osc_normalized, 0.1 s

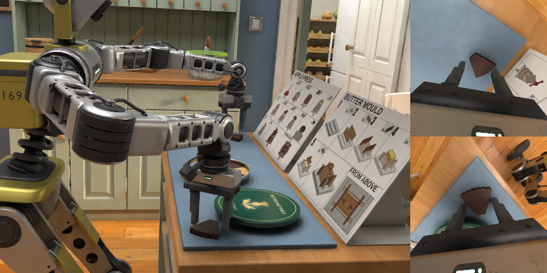R 384 -277 33, 0 0 -100, -88 48 0, 60. L 539 462 60, 0 0 -100, 95 30 0, 60. Base. Camera 274 -1185 471, 10 96 -26, 100 -9 5

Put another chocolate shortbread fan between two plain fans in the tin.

[0.000, 0.000, 0.000, 0.000, 0.000, 0.000, 0.16, 0.000, 0.000, 0.000, 0.000, 0.000, 0.000, -0.09, 0.000, 0.000, 0.000]
